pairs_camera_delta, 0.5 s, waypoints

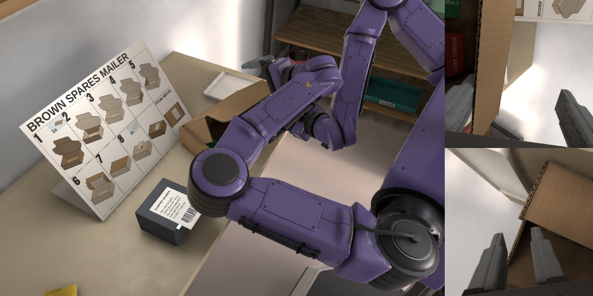R 165 -103 1028, -54 -32 78, -52 85 -1, 30. L 83 -164 919, -57 -9 82, -38 -85 -36, 90. Base. Camera 794, -2 -68 -73

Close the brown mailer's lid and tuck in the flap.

R: position x=-15 y=-14 z=-1 rotation rx=-14.9 ry=-23.7 rz=+25.6 grip=-1 | L: position x=+0 y=+0 z=+0 | base forward=+0 left=+0 turn_left=+0.0
